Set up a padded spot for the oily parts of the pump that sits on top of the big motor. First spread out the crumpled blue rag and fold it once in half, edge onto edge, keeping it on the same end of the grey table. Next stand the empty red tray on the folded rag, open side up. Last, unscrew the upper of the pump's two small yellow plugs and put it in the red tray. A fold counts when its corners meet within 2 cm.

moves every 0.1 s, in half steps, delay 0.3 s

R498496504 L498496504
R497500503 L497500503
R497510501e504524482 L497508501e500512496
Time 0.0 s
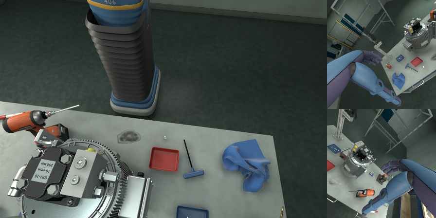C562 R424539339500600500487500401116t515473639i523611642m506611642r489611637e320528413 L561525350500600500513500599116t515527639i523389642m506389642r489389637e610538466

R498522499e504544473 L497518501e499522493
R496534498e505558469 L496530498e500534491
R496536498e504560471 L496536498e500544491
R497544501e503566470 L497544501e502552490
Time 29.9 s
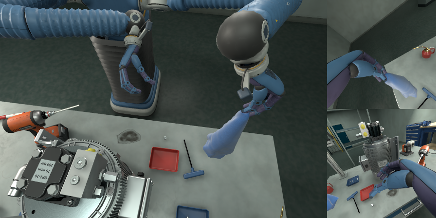C562 R489634342553557438424500435050t515509644i523574642m506574642r490575637e361587370 L565610302497598482400498501000t505462642i516455643m506450647r490458638e607587413

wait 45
L509498524496502498500
L523502546494506499500
L536506570490508498500
L545510584487510499500
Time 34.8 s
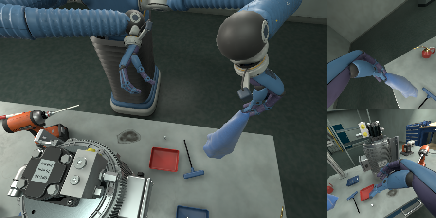C562 R489634342553557438424500435050t515509644i523574642m506574642r490575637e361587370 L565610302497598482400498501000t505462642i516455643m506450647r490458638e607587413

L549512591487512499500e559576591
L549512591487514499500e553580595
L548512592488512497500e547588594
L548514592488512497500i502518491
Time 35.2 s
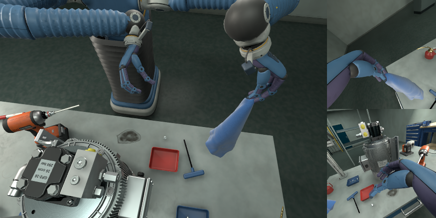C562 R489634342553557438424500435050t515509644i523574642m506574642r490575637e361587370 L574612317497597475400499508000t505462642i516455643m506450647r490458638e617597426

L549512591487512499500
L549516591487512499500
L544530582492512498500
L537548568497510497500e509582590
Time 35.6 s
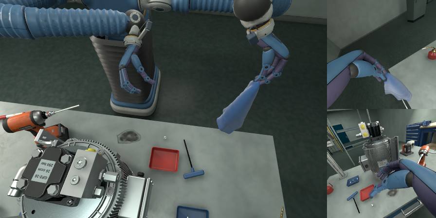C562 R489634342554557438424500435050t515509644i523574642m506574642r490575637e361587370 L584615336496594466402502517000t506462642i517455643m506450647r490458638e628616446

L524568539508504497500
L510580516519498498500
L499584497525498498500
L497586488525498498500
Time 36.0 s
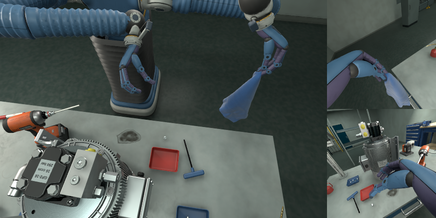C562 R489634342553557438424500435050t515509644i523574642m506574642r490575637e361587370 L594624351495592462403505525000t506462642i518455643m507450647r490458638e631636465

R498496504 L496580476521496497500
L493570464519496498500
L489558451516498499500
L489548442512498499500
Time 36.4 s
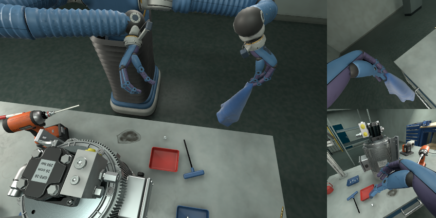C562 R489634342554557438424500435050t515509644i523574642m506574642r490575637e361587370 L594643351497597478403502524000t506462642i518455643m507450647r490458638e631637468

L490540436507498499500
L489534433507498499500
L490532431507498499500
L490532431507498499500e481464427
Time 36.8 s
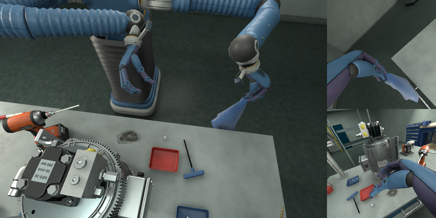C562 R489634342553557438424500435050t515509644i523574642m506574642r490575637e361587370 L593656340498599488402501522000t506462642i518455643m507450647r490458638e631630458

Re507502499 L489534433507500499500e478462428
L489532433507500499500
L488534435507498499500
L490536436505498498500
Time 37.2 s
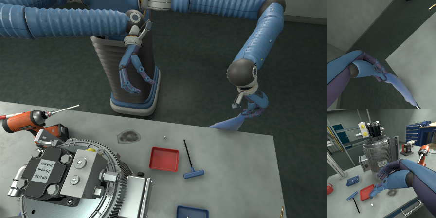C562 R489634342553557438424500435050t515509644i523574642m506574642r490575637e361587370 L591665325499600494402500521000t506462642i518455643m507450647r490458638e627622444

L491534443
L491534447e473484444
L491534452
L491532452
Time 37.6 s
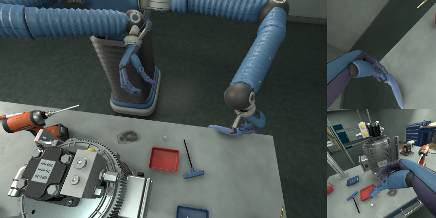C562 R489634342553557438424500435050t515509644i523574642m506574642r490575637e361587370 L589672313499600500402499520000t506462642i518455643m507450647r490458638e622616429

L491536452500500500500
L491534452
L492530459
L494524466
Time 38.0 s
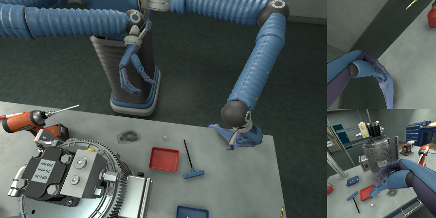C562 R489634342553557438424500435050t515509644i523574642m506574642r490575637e361587370 L588681300500600500402500520000t506462642i518455643m507450647r490458638e617613419

L496510480
hold
L498494504498500499500
hold
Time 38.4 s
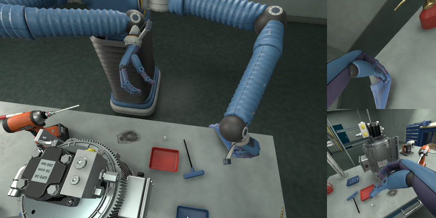C562 R489634342553557438424500435050t515509644i523574642m506574642r490575637e361587370 L586689292499600501402499520000t506462642i518455643m507450647r490458638e612614410

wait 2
L497496501
hold
L499494502
L499494502
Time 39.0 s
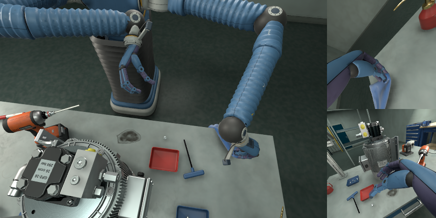C562 R489634342553557438424500435050t515509644i523574642m506574642r490575637e361587370 L586689291500600500402500520000t506462642i518455643m507450647r490458638e612614409

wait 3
L493502490
L490510478e479498468
L486516469e474496461
L486516467e473500459
L486518467e471502458
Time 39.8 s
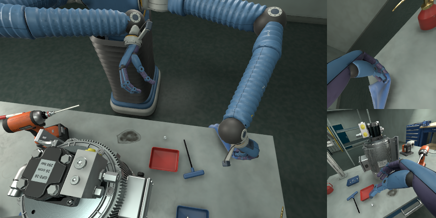C562 R489634342553557438424500435050t515509644i523574642m506574642r490575637e361587370 L586690290500600500402500520000t506462642i518455643m507450647r490458638e611614408

L488516468e470504460
L487512472e473506463
L489510477
L494506489
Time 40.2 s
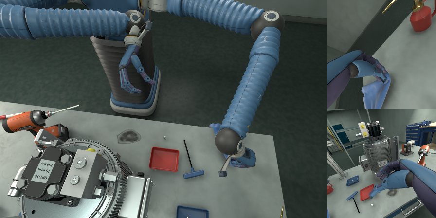C562 R489634342553557438424500435050t515509644i523574642m506574642r490575637e361587370 L583695282500600500402500520000t506462642i518455643m507450647r490458638e606613401

L497498497
hold
hold
hold
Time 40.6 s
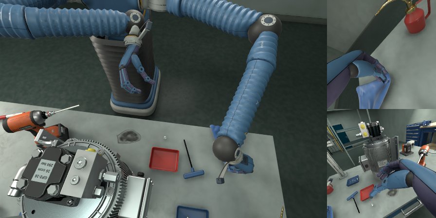C562 R489634342553557438424500435050t515509644i523574642m506574642r490575637e361586370 L582697278500600500402500520000t506462642i518455643m507450647r490458638e603613396

hold
hold
hold
hold
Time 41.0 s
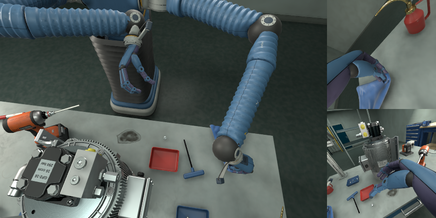C562 R489634342553557438424500435050t515509644i523574642m506574642r490575637e361586370 L582697278500600500402500520000t506462642i518455643m507450647r490458638e603613396

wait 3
L500474513498500499500
L499450526496500500500
L499426541493500501500
L497410549493500501500e532484550
L497400554491500500500e534484555
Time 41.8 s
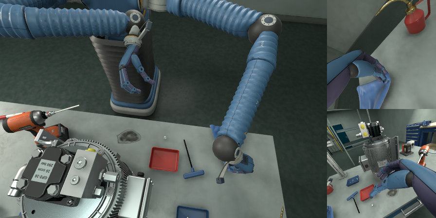C562 R489634342553557438424500435050t515509644i523574642m506574642r490575637e361586370 L582696279500600500402500520000t506462642i518455643m507450647r490458638e603613397

L495396553491500500500e529486551
L495396553492500503500
L495396553492500503500
L494398550493500501500
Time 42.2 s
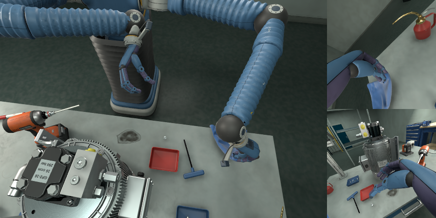C562 R489634343553557438424500435050t515509644i523574642m506574642r490575637e361586370 L582678288499600493402501520000t506462642i518455643m507450647r490458638e611610408

L494400546493500501500e515490534
L493400543493500501500e513488530
L493400543493500501500e509490524
L492402541496500500500e508490521
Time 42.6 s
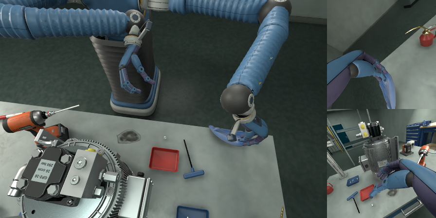C562 R489634342553557438424500435050t515509644i523574642m506574642r490575637e361587370 L581657298498599487402501520000t506462642i518455643m507450647r490458638e617609420

L493400539493500501500
L491400538493500501500
L493410539495500502500
L492426532496500500500
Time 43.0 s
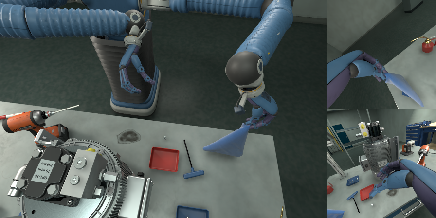C562 R489635342553557438424500435050t515509644i523574642m506574642r490575637e361587370 L580637307498598481402501520000t506462642i518455643m507450647r490458638e620607426

L494448522
L497470512498500499500
hold
hold
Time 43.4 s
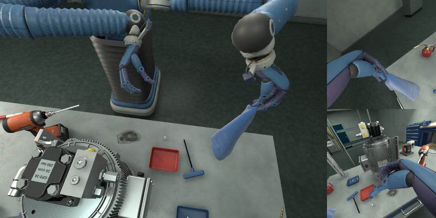C562 R489634342553557438424500435050t515509644i523574642m506574642r490575637e361587370 L579619314497597476402501520000t506462642i518455643m507450647r490458638e621605430

hold
hold
hold
hold
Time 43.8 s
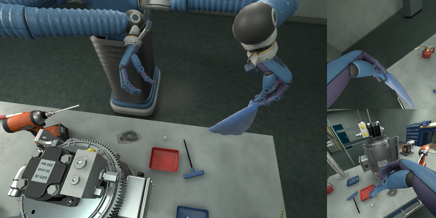C562 R489634342553557438424500435050t515509644i523574642m506574642r490575637e361587370 L578616315497597476402502520000t506462642i518455643m507450647r490458638e621605430

hold
hold
hold
hold
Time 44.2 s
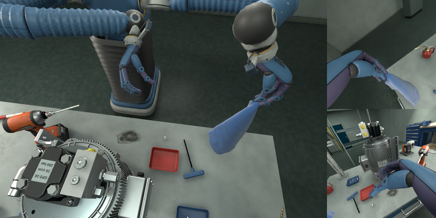C562 R489634342553557438424500435050t515509644i523574642m506574642r490575637e361587370 L578616315497597476402502520000t506462642i518455643m507450647r490458638e621605430

hold
hold
hold
hold
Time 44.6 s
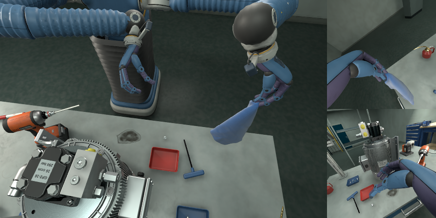C562 R489634342553557438424500435050t515509644i523574642m506574642r490575637e361587370 L578616315497597476402502520000t506462642i518455643m507450647r490458638e621605430

hold
hold
hold
hold
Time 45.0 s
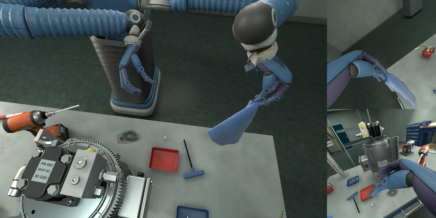C562 R489634342553557438424500435050t515509644i523574642m506574642r490575637e361587370 L578616315497597476402502520000t506462642i518455643m507450647r490458638e621605430

hold
hold
hold
hold
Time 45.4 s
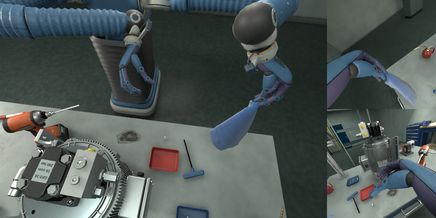C562 R489634342553557438424500435050t515509644i523574642m506574642r490575637e361587370 L578616315497597476402502520000t506462642i518455643m507450647r490458638e621605430

hold
hold
hold
hold
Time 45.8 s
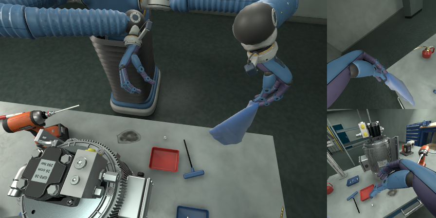C562 R489634342553557438424500435050t515509644i523574642m506574642r490575637e361587370 L578616315497597476402502520000t506462642i518455643m507450647r490458638e621605430

hold
hold
hold
hold
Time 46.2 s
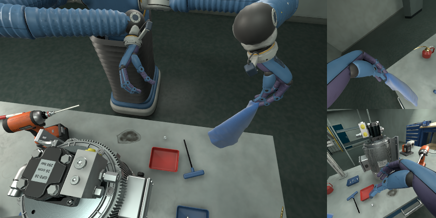C562 R489634342553557438424500435050t515509644i523574642m506574642r490575637e361587370 L578616315497597476402502520000t506462642i518455643m507450647r490458638e621605430

hold
hold
hold
hold
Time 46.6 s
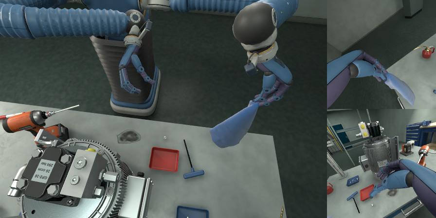C562 R489634342553557438424500435050t515509644i523574642m506574642r490575637e361587370 L578616315497597476402502520000t506462642i518455643m507450647r490458638e621605430

hold
hold
hold
hold
